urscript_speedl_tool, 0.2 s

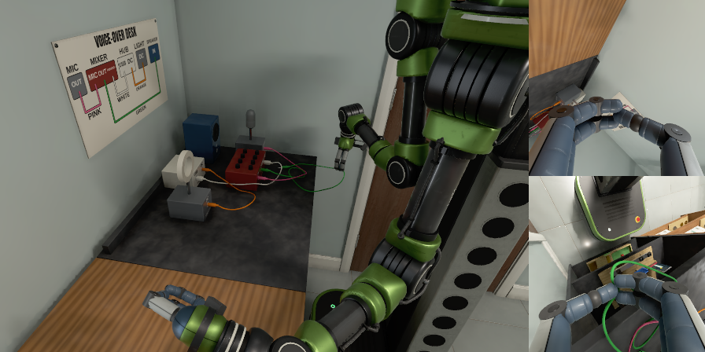R 324 669 1093, -18 89 -41, -37 -45 -81, 0, tips 0 -8 130, 12 5 131, -12 5 131. L -163 462 341, -73 20 65, -54 -75 -37, 0, tips 0 4 129, 12 -2 130, -12 -3 130. Base. Camera 688, 1 54 84, 100 -2 0

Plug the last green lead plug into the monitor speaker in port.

speedl(in_tool([0.000, 0.000, 0.000, 0.00, 0.00, 0.00]), a=5) # right
rq_move(255) # right
set_thumb([0.000, 0.000, 0.000]) # right
set_index([0.000, 0.000, 0.000]) # right
set_middle([0.000, 0.000, 0.000]) # right
speedl(in_tool([0.000, 0.000, 0.000, 0.00, 0.00, 0.00]), a=5) # left
rq_move(255) # left
set_thumb([0.000, 0.000, 0.000]) # left
set_index([0.000, 0.000, 0.000]) # left
set_middle([0.000, 0.000, 0.000]) # left
set_base([0.000, 0.000, 0.00])
